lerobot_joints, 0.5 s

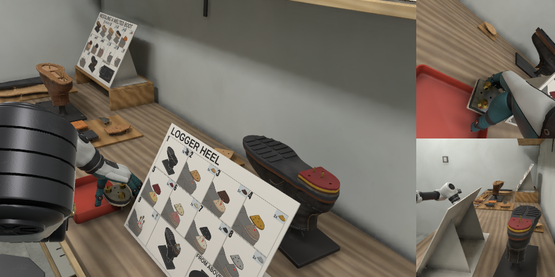R joints 42 -13 41 -47 -78 85, 606 -191 31, 0 0 -100, 36 -93 0, 92, tips 14 -8 124, 22 99 126, 4 100 126, -13 101 122, -28 100 105. Torso joints 405. Base. Camera -297 -311 658, 89 -13 -44, -12 -99 4
{"j1.pos": 41.7, "j2.pos": -13.1, "j3.pos": 41.5, "j4.pos": -47.2, "j5.pos": -77.8, "j6.pos": 85.3, "grip.pos": 96, "thumb_x.pos": 14.2, "thumb_y.pos": -7.6, "thumb_z.pos": 124.3, "index_x.pos": 21.6, "index_y.pos": 98.6, "index_z.pos": 125.9, "middle_x.pos": 3.7, "middle_y.pos": 100.1, "middle_z.pos": 125.8, "ring_x.pos": -12.9, "ring_y.pos": 100.7, "ring_z.pos": 122.2, "little_x.pos": -27.7, "little_y.pos": 99.9, "little_z.pos": 104.7, "t1.pos": 404.8, "forward.pos": 0.0, "left.pos": 0.0, "turn_left.pos": 0.0}

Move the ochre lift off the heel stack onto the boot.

{"j1.pos": 41.5, "j2.pos": -13.3, "j3.pos": 43.8, "j4.pos": -47.1, "j5.pos": -79.3, "j6.pos": 83.8, "grip.pos": 98, "thumb_x.pos": 14.3, "thumb_y.pos": -8.1, "thumb_z.pos": 124.4, "index_x.pos": 21.1, "index_y.pos": 100.4, "index_z.pos": 125.3, "middle_x.pos": 3.7, "middle_y.pos": 101.3, "middle_z.pos": 125.7, "ring_x.pos": -12.8, "ring_y.pos": 101.6, "ring_z.pos": 122.0, "little_x.pos": -27.6, "little_y.pos": 101.6, "little_z.pos": 104.1, "t1.pos": 404.8, "forward.pos": 0.0, "left.pos": 0.0, "turn_left.pos": 0.0}
